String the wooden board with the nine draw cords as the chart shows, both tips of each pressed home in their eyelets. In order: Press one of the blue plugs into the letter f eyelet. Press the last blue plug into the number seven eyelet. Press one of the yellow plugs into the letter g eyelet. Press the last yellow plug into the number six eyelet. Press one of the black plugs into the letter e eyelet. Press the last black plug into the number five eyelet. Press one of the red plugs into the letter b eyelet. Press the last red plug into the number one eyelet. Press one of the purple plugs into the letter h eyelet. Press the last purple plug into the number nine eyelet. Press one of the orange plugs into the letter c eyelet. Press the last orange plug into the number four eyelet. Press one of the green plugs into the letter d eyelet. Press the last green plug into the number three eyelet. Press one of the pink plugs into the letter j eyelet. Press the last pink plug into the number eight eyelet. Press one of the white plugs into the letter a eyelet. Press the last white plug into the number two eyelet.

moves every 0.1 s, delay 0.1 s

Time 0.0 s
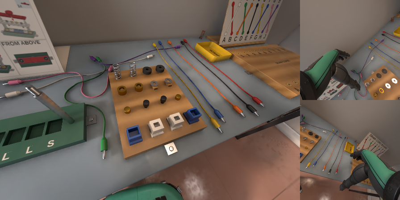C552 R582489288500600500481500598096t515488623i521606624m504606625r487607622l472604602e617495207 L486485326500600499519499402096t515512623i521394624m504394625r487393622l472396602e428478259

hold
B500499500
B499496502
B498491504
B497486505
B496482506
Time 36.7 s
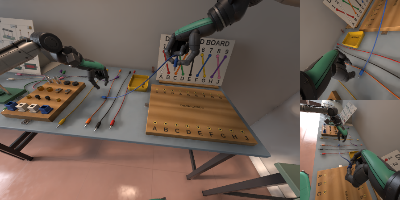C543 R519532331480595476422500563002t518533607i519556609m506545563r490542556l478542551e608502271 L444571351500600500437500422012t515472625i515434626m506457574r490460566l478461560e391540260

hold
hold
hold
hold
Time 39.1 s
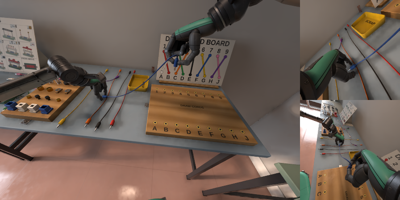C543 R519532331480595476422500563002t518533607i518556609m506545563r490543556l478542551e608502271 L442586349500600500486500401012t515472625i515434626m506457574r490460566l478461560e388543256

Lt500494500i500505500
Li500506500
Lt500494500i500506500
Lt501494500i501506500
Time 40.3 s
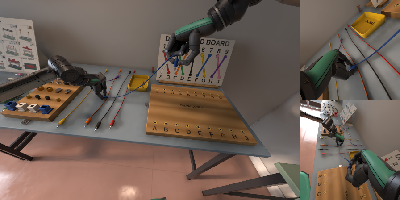C543 R519532331480595476422500563002t518533607i518556609m506545563r490543556l478542551e608502271 L442586349500600500486500401000t515465624i516442625m506457570r490460562l479461556e388544256

hold
Lm500500497r500500497l500500498
L500500499
L500497499m500500497r500499498l500499498
L501493500
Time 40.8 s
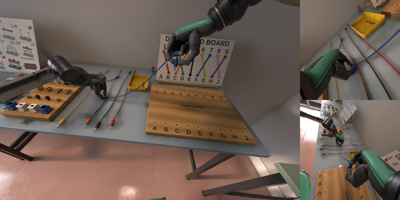C543 R519532331480595476422500563002t518533607i518556609m506545563r490543556l478542551e608502271 L442586349500600500486500401000t515465624i516442625m507456566r491460558l479461553e388544256

L504485500501501499500m500499498r499499499l500499499
L508478499501502497500
L516473497502505493500t502488496m500499498r500499499l500499499
L526472496502509489500e499494500
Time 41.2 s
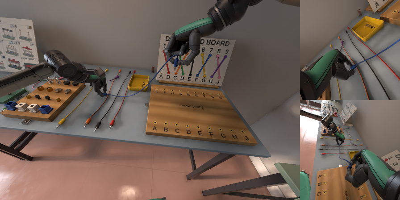C543 R519532331480595476422500563002t518533607i518556609m506545563r490543556l478542551e608502271 L444581348502600500484501401001t515465624i516442625m507455564r490459557l478459552e388542256

L534471495503511485500
R501500499 L540470494504513483500r499499499
R503502497500501500500 L542470493504514482500
R507505495500502500500 L542471494504514481500
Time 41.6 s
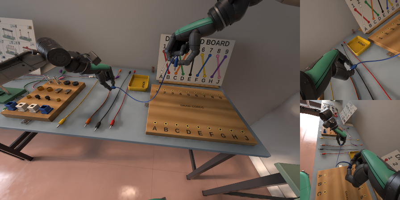C543 R519532331480595476422500563002t518533607i518556609m506545563r490543556l478542551e608503271 L459568347523597503470510405001t515464624i516442625m507455562r490458556l478459551e389541257

R514511491500503501500 L542471495504514481500
R522517486500504501500 L543471495504514482500
R530523481501506501500 L543471495505513482500e514509512
R534526477501507500500 L543471495504513481500e516511513
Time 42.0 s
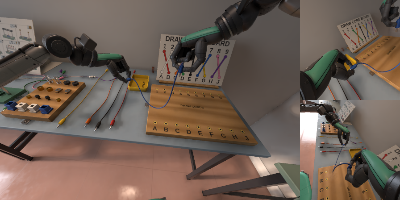C543 R525537327478595478425499567002t518533607i518556609m506545563r490543556l478542551e614509266 L478555344549587501455526414001t515464624i516442625m507455562r490458556l478459551e393545261

R534528475501507500500 L543471495504514481500
R534528476500507501500 L542472495504514481500
R535528476500507501500 L542472495504513482500
R536528476500507500500e501560460 L542473496504513482500
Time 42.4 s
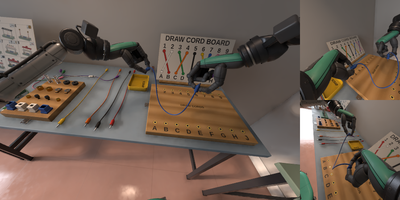C544 R540549317474595482433496574002t518533607i518556609m506545563r490543556l478542551e624532251 L498541342570571494449544426001t515464624i516442625m507455562r490458556l478459551e402550267

R534529478500506500500e495551458 L540475496504513483500
R531529481500505500500 L536478496504511485500
R525528487500504499500 L526484497503508489500
R520528494 L516490498501505492500
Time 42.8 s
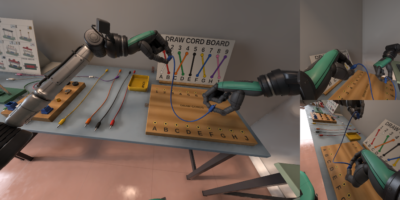C543 R554562309471595486441494581002t518533607i518556609m506545563r490543556l478542551e622556233 L516530340583553483449561439001t515464624i516442625m507455562r490458556l478459551e418557274

R514526500500501499500 L507495500
R509523503 L502499500
R506517503
R505512502 L500500499501500500500
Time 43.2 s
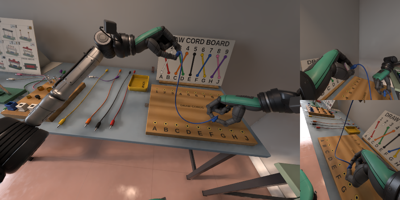C543 R560573308471595487443494582002t518533607i518556609m506545563r490543556l478542551e619563225 L521527340586547479451565442001t515464624i516442625m507455562r490458556l478459551e424558276

R502506501
hold
R500499500 L500499500
hold
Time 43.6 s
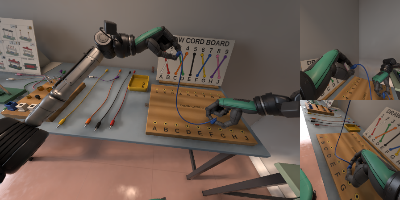C543 R562576309471595487443494582002t518533607i518556609m506545563r490543556l478542551e619564224 L521527339586547480451566443001t515464624i516442625m507455562r490458556l478459551e424558276

hold
hold
hold
hold
R499500498t499507496i503485490
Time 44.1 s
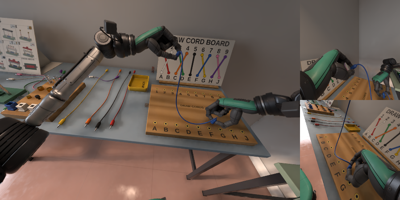C543 R562576309472595487443494582002t518533607i518556609m506545563r490543556l478542551e619564224 L521527340586547480451566443001t515464624i516442625m507455562r490458556l478459551e424558276

R498499496t499508495
R497499494499500500500
R496499494
R497500495
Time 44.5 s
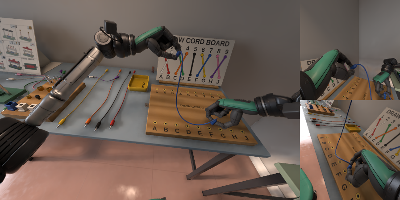C543 R561576307471595487443495582002t517533607i519556610m506545563r490543556l478542551e618565223 L521527340586547480451566443001t515464624i516442625m507455562r490458556l478459551e424558276

R499502497
R500504498
R500504499 Lt503489496
R500504500500500499500
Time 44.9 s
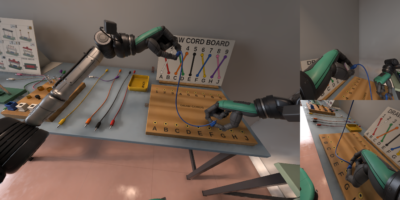C543 R560577306472595486443495582002t517533607i519556610m506545563r490543556l478542551e618565222 L521527340586547480451566443001t515464624i516442625m507455562r490458556l478459551e424558276

R500504500
R500504500
R500503500
hold
